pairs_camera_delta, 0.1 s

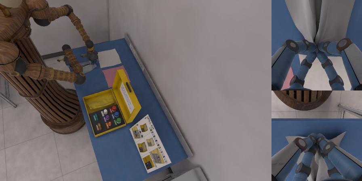R -707 -261 1811, -13 51 85, 36 -77 52, 6, tips 0 -10 183, 9 1 183, 0 15 181, -11 0 184. L -480 -325 1878, -5 49 87, -93 -35 14, 11, tips 0 18 177, 15 0 176, 0 -13 176, -13 0 175. Base. Camera 2392, 11 -49 -86

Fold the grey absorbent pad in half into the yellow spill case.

R: position x=+2 y=-4 z=-9 rotation rx=+0.4 ry=-0.1 rz=+0.1 grip=-6 thumb thumb_x=+0 thumb_y=+14 thumb_z=-8 index index_x=-17 index_y=+0 index_z=-9 middle middle_x=+0 middle_y=-15 middle_z=-8 ring ring_x=+18 ring_y=+1 ring_z=-9 | L: position x=+1 y=-3 z=-7 rotation rx=+0.9 ry=-0.5 rz=+0.4 grip=-5 thumb thumb_x=+0 thumb_y=-3 thumb_z=-1 index index_x=-4 index_y=+0 index_z=-1 middle middle_x=+0 middle_y=+1 middle_z=+0 ring ring_x=+1 ring_y=+0 ring_z=+0 | base forward=+0 left=+0 turn_left=+0.0
